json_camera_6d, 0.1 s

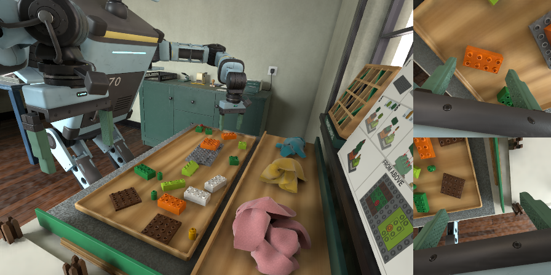R -228 24 374, -7 92 39, -37 34 -87, 110. L 107 -47 932, -7 92 39, -93 8 -36, 77. Base. Camera 373, 7 -92 -39
{"right": {"position": [-0.228, 0.024, 0.374], "rotation": [0.928, 0.203, -0.313, -0.366, 0.337, -0.867], "gripper": 0.110}, "left": {"position": [0.107, -0.047, 0.932], "rotation": [0.364, 0.391, -0.845, -0.929, 0.080, -0.362], "gripper": 0.077}, "base": [0.000, 0.000, 0.000]}

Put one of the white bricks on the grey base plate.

{"right": {"position": [-0.228, 0.024, 0.374], "rotation": [0.928, 0.204, -0.312, -0.366, 0.337, -0.867], "gripper": 0.110}, "left": {"position": [0.106, -0.038, 0.935], "rotation": [0.323, 0.388, -0.863, -0.944, 0.068, -0.323], "gripper": 0.077}, "base": [0.000, 0.000, 0.000]}
